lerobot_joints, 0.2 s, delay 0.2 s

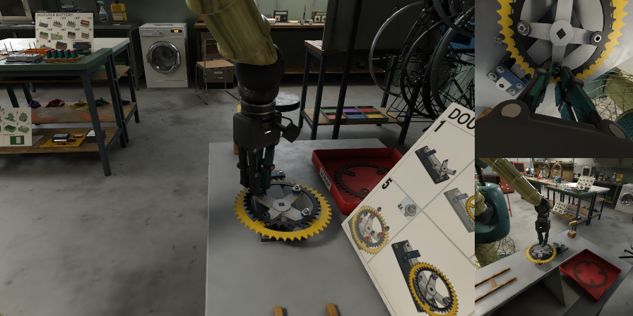R joints 170 23 -17 122 -27 -44 -73, 550 -460 964, 0 0 -100, -95 32 0, 17. Torso joints 507. Base. Camera 75 -714 1312, 74 47 -48, 53 -85 0
{"j1.pos": 169.6, "j2.pos": 22.8, "j3.pos": -16.5, "j4.pos": 121.6, "j5.pos": -26.8, "j6.pos": -44.3, "j7.pos": -72.9, "grip.pos": 15, "t1.pos": 507.0, "forward.pos": 0.0, "left.pos": 0.0, "turn_left.pos": 0.0}

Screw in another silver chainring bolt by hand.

{"j1.pos": 169.6, "j2.pos": 20.2, "j3.pos": -18.5, "j4.pos": 122.6, "j5.pos": -22.8, "j6.pos": -42.8, "j7.pos": -112.0, "grip.pos": 15, "t1.pos": 507.4, "forward.pos": -0.2, "left.pos": 0.1, "turn_left.pos": 0.0}
